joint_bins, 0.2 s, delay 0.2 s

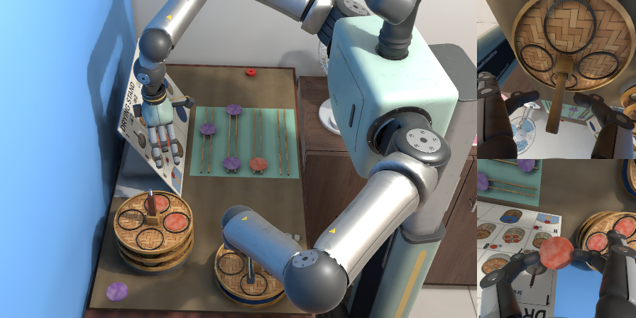R joints 112 32 -119 97 -73 19 58, 539 -196 230, -7 0 -100, -7 100 0, 47, tips 0 -34 131, 23 84 143, 0 31 133, -23 82 143. L joints 94 47 -123 123 -42 11 -32, 336 102 117, -28 -44 -85, 95 -28 -16, 49, tips 0 34 130, 23 -97 134, 0 -33 132, -23 -102 129. Torso joints 854. Camera 559 983 1332, -13 -70 -71, -99 16 2

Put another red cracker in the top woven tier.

128 100 124 94 130 144 156 66 128 128 128 128 127 128 128 128 128 128 128 128 128 128 128 128 128 128 128 102 128 128 128 128 128 128 128 128 128 128 128 128 128
